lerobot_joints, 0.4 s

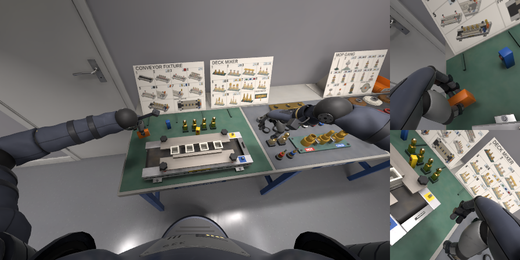R joints 85 81 -90 121 75 -51 19, 478 -310 173, -1 -1 -100, 91 42 -1, 42, tips 15 18 124, 24 75 125, 6 75 126, -9 40 66, -22 39 59. L joints 71 55 -87 113 37 -80 89, 544 265 90, 0 0 -100, -91 -42 0, 12, tips 15 -33 124, 24 -60 125, 6 -60 125, -10 -40 58, -21 -39 53. Torso joints 698. Base. Head 0 50. Camera 127 0 602, 64 0 -77, 0 -100 0
{"right_j1.pos": 84.8, "right_j2.pos": 81.3, "right_j3.pos": -89.6, "right_j4.pos": 120.9, "right_j5.pos": 75.4, "right_j6.pos": -51.3, "right_j7.pos": 19.2, "right_grip.pos": 44, "right_thumb_x.pos": 14.7, "right_thumb_y.pos": 18.4, "right_thumb_z.pos": 124.5, "right_index_x.pos": 23.9, "right_index_y.pos": 75.5, "right_index_z.pos": 125.4, "right_middle_x.pos": 6.4, "right_middle_y.pos": 75.4, "right_middle_z.pos": 125.7, "right_ring_x.pos": -9.5, "right_ring_y.pos": 40.3, "right_ring_z.pos": 65.7, "right_little_x.pos": -21.6, "right_little_y.pos": 39.4, "right_little_z.pos": 59.1, "left_j1.pos": 70.7, "left_j2.pos": 55.3, "left_j3.pos": -86.6, "left_j4.pos": 112.7, "left_j5.pos": 37.4, "left_j6.pos": -79.7, "left_j7.pos": 88.7, "left_grip.pos": 13, "left_thumb_x.pos": 15.3, "left_thumb_y.pos": -32.6, "left_thumb_z.pos": 123.8, "left_index_x.pos": 24.2, "left_index_y.pos": -59.9, "left_index_z.pos": 125.2, "left_middle_x.pos": 5.8, "left_middle_y.pos": -60.2, "left_middle_z.pos": 125.2, "left_ring_x.pos": -9.6, "left_ring_y.pos": -40.0, "left_ring_z.pos": 58.5, "left_little_x.pos": -21.0, "left_little_y.pos": -39.3, "left_little_z.pos": 53.2, "t1.pos": 698.0, "forward.pos": 0.0, "left.pos": 0.0, "turn_left.pos": 0.0, "pan.pos": 0.0, "tilt.pos": 50.1}

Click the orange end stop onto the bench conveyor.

{"right_j1.pos": 84.8, "right_j2.pos": 81.3, "right_j3.pos": -89.6, "right_j4.pos": 120.9, "right_j5.pos": 75.4, "right_j6.pos": -51.3, "right_j7.pos": 19.1, "right_grip.pos": 44, "right_thumb_x.pos": 14.2, "right_thumb_y.pos": 18.2, "right_thumb_z.pos": 124.6, "right_index_x.pos": 23.8, "right_index_y.pos": 75.8, "right_index_z.pos": 125.4, "right_middle_x.pos": 5.7, "right_middle_y.pos": 76.1, "right_middle_z.pos": 125.7, "right_ring_x.pos": -9.5, "right_ring_y.pos": 40.3, "right_ring_z.pos": 65.8, "right_little_x.pos": -21.4, "right_little_y.pos": 39.4, "right_little_z.pos": 58.9, "left_j1.pos": 77.0, "left_j2.pos": 50.3, "left_j3.pos": -84.8, "left_j4.pos": 118.2, "left_j5.pos": 43.9, "left_j6.pos": -81.1, "left_j7.pos": 78.9, "left_grip.pos": 0, "left_thumb_x.pos": 17.9, "left_thumb_y.pos": -53.5, "left_thumb_z.pos": 115.9, "left_index_x.pos": 22.3, "left_index_y.pos": -49.2, "left_index_z.pos": 121.3, "left_middle_x.pos": 5.3, "left_middle_y.pos": -49.4, "left_middle_z.pos": 120.2, "left_ring_x.pos": -9.7, "left_ring_y.pos": -40.9, "left_ring_z.pos": 56.9, "left_little_x.pos": -21.1, "left_little_y.pos": -40.6, "left_little_z.pos": 51.5, "t1.pos": 697.9, "forward.pos": -0.1, "left.pos": 0.0, "turn_left.pos": 0.0, "pan.pos": 0.0, "tilt.pos": 50.1}
